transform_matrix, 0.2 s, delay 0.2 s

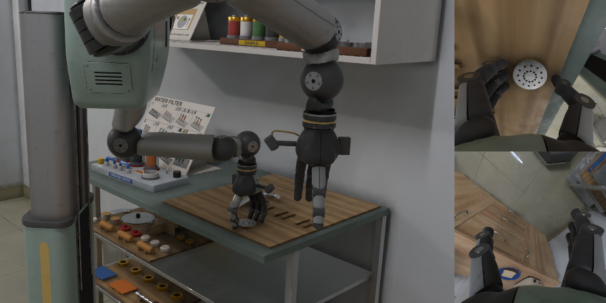R 468 -302 281, 0 0 -100, 0 100 0, 126, tips 0 -75 145, 23 74 147, 0 74 147, -23 74 147. L 345 283 29, 2 1 -100, -66 -75 -2, 74, tips 0 46 145, 23 -45 146, 0 -45 146, -23 -45 146. Base. Camera 341 -1278 614, -4 97 -23, 100 4 2
right matrix: -1.000 0.001 -0.002 0.468 0.001 1.000 -0.001 -0.302 0.002 -0.001 -1.000 0.281; gripper: 0.126; thumb: 0.000 -0.075 0.145; index: 0.023 0.074 0.147; middle: 0.000 0.074 0.147; ring: -0.023 0.074 0.147
left matrix: 0.747 -0.665 0.016 0.345 -0.665 -0.747 0.015 0.283 0.002 -0.021 -1.000 0.029; gripper: 0.074; thumb: 0.000 0.046 0.145; index: 0.023 -0.045 0.146; middle: 0.000 -0.045 0.146; ring: -0.023 -0.045 0.146
base: 0.000 0.000 0.000

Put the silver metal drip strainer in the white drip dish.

right matrix: -1.000 0.001 -0.003 0.468 0.001 1.000 -0.001 -0.302 0.003 -0.001 -1.000 0.281
left matrix: 0.747 -0.665 0.016 0.345 -0.665 -0.747 0.015 0.283 0.002 -0.022 -1.000 0.026; thumb: 0.000 0.047 0.145; middle: 0.000 -0.046 0.146
